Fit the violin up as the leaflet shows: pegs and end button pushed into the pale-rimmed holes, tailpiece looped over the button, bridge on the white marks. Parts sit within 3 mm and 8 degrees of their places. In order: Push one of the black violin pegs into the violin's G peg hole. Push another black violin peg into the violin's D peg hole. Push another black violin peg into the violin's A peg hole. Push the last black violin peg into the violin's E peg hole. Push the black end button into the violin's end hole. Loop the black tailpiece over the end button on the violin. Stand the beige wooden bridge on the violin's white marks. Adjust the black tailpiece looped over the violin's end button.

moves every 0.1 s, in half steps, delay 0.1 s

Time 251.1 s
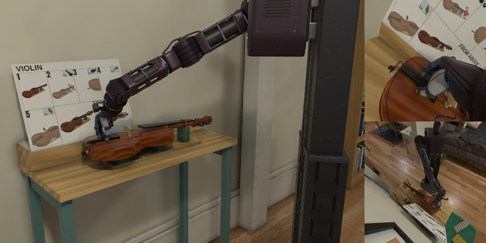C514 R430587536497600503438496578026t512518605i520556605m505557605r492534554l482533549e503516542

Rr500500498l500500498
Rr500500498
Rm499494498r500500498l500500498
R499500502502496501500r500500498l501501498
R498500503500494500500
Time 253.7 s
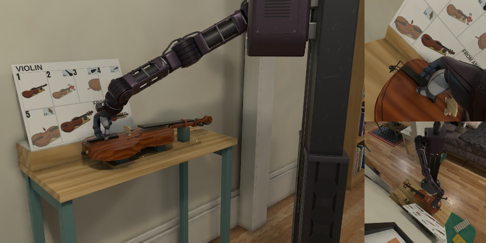C514 R429587537496600503429495571025t512518605i519556605m505557605r492536547l482535543e502517548

Rt501497500i500502500m500502500
Rt500495500i500504500m500504500
Rt500495500i500504500m500504500
Ri500503500
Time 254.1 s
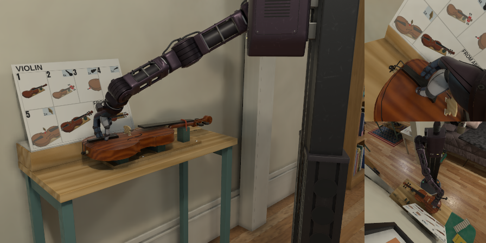C514 R429587537496600503429495571029t513517604i520558605m505559606r492535547l482535543e502517549

Rt500496500
hold
Rt500497500
hold
Rt501498500
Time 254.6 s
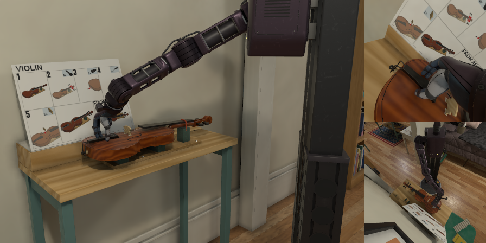C514 R429587537496600504429495571037t512512604i520561605m505562606r492535547l482535543e502517548

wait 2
Rt500501500
R504498498
R505498496
R506498495t500503500i500502500m500502500r500500501l500500501
Rt500503500l500500503
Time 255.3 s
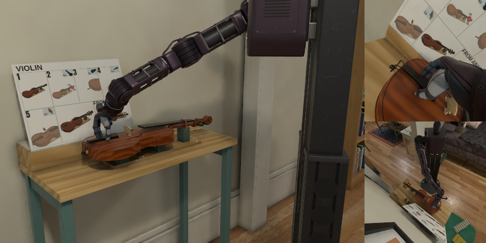C514 R429587536496600504429495571037t513512604i520561605m505562606r492535547l482535543e502517549

R504498495t500503500r500499505l500499503
Rl501498504
hold
Rr500500502l500499502
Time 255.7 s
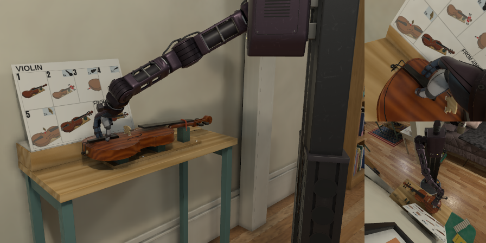C514 R429587536496600504429495571036t513515604i520563605m505564606r492534553l482533548e502517549

Rr500500502
Rl500500501
Rr500500502l500500501
Rl500500501
Rt500490500i500511500m500510500l500500501
R500496500
R500490500
R499478502
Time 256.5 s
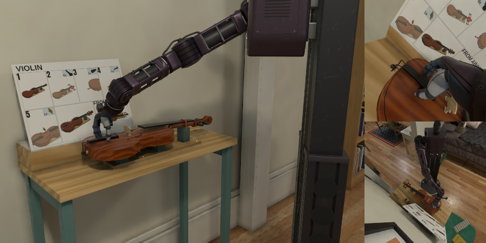C514 R429587536496600504429495571050t513508605i520571606m505571606r492534555l482533550e502517549

R499462504
R496446509
R491430516
R484416521e482454544
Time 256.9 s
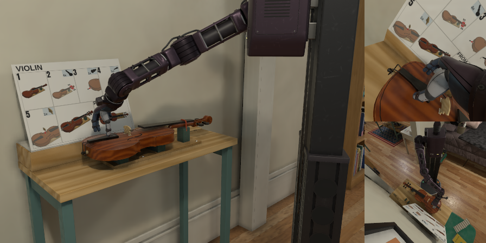C514 R429580537496600504429495571056t513505604i520574605m505574606r492534555l482533550e501514554

R480408527e482444544
R479406532e480432540
R482418527e483432530
R487436520e486440519
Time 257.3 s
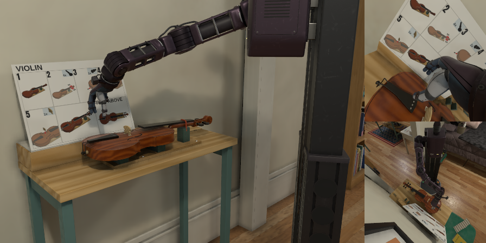C514 R424562543496600504429495571056t513505604i520574605m505574606r492534555l482533550e497501564

R493462512e493462512
R498482503
hold
hold
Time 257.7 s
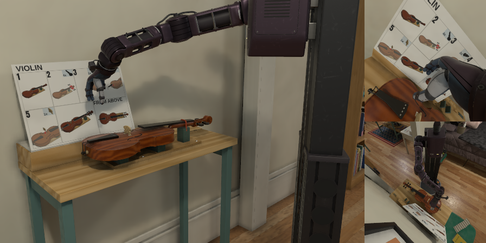C514 R423556545496600503429495571056t513505604i520574605m505574606r492534555l482533550e496496565

hold
hold
hold
hold
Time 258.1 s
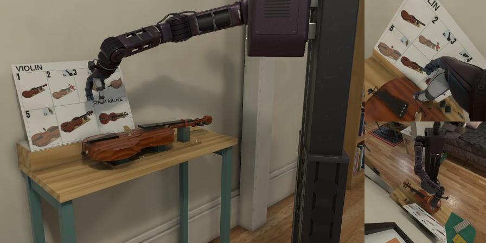C514 R423555545496600504429495571056t513505604i520574605m505574606r492534555l482533550e496496565

hold
hold
hold
hold
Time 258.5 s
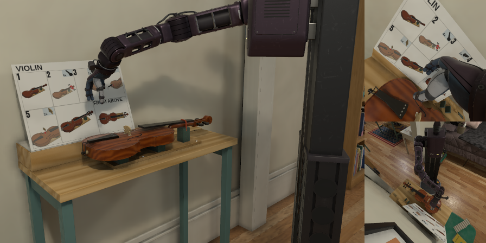C514 R423555545496600504429495571056t513505604i520574605m505574606r492534555l482533550e496496565

done
